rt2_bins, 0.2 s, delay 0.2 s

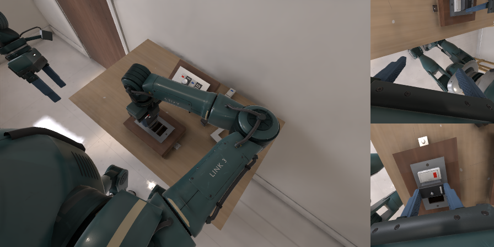R 362 -45 89, 0 0 -100, 97 -25 0, 49. L 290 230 189, -14 -48 -87, -57 -68 47, 110. Base. Camera 139 -267 647, 41 16 -90, 40 -92 2

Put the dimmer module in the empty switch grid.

0 128 128 127 128 128 128 165 128 128 128 128 128 128 0 128 128 128
